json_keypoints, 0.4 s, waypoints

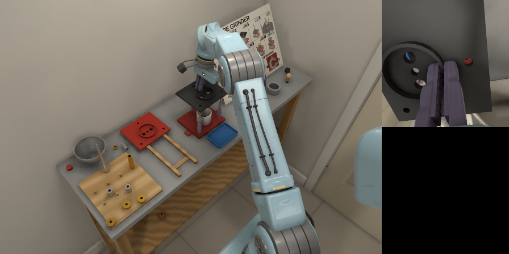R 628 -288 971, 1 26 -97, 100 -2 0, 4. Base. Camera 19 331 1705, 49 -46 -74, -69 -73 0
{"arm": {"points": [627.7, -318.7, 1086.5, 616.4, -287.6, 970.5, 640.4, -288.0, 970.5]}, "base": [0.0, 0.0, 0.000]}

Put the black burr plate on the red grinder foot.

{"arm": {"points": [627.2, -318.6, 1081.2, 617.6, -287.4, 965.3, 637.6, -287.7, 965.3]}, "base": [-0.2, 0.1, 0.000]}
